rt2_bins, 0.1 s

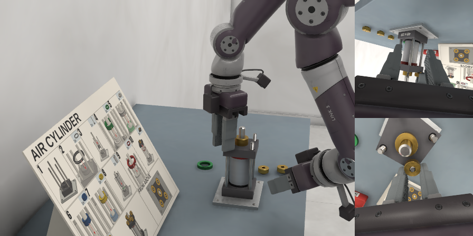R 511 31 139, 0 0 -100, -79 61 0, 24. L 367 74 88, 66 -48 -57, 59 81 0, 42. Base. Camera 173 1162 633, 34 -87 -35, -93 -37 1

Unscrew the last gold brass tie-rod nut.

0 126 129 128 127 128 171 255 128 128 128 128 128 128 142 128 128 128
